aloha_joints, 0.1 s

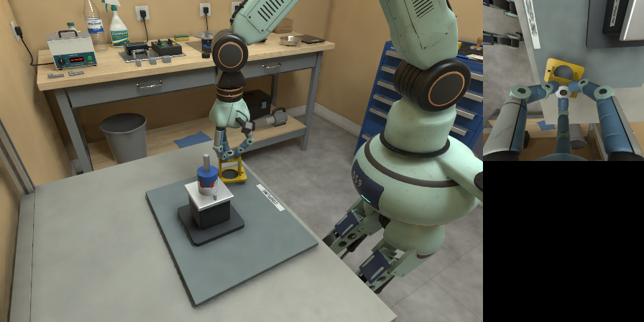R joints 4 22 108 0 42 10, 453 -37 99, 0 -1 -100, 97 -25 0, 19, tips 0 -17 145, 15 9 145, -16 9 146. Torso joints 280. Base. Camera 549 576 497, -17 -81 -56, -98 19 2
[0.075, 0.386, 1.890, 0.004, 0.732, 0.175, 0.13, 0.000, -0.017, 0.145, 0.015, 0.009, 0.145, -0.016, 0.009, 0.146, 0.280, 0.000, 0.000, 0.000]

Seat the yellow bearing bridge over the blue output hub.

[0.070, 0.324, 1.858, 0.003, 0.827, 0.311, 0.03, 0.000, 0.004, 0.133, -0.012, -0.006, 0.126, 0.012, -0.008, 0.125, 0.280, 0.000, 0.000, 0.000]
